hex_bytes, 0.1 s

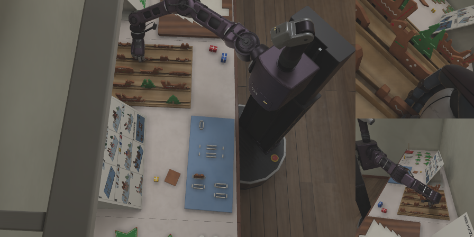R -166 1454 892, 0 100 0, -2 0 -100, 6, tips 13 29 105, 20 48 105, 6 48 106, -8 34 56, -18 33 50. Base. Camera 1485, 0 93 37, 100 0 0

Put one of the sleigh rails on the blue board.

8048067F2800800800FFF8008207F07FF7F27F58017F17F3800800800800800800800800800
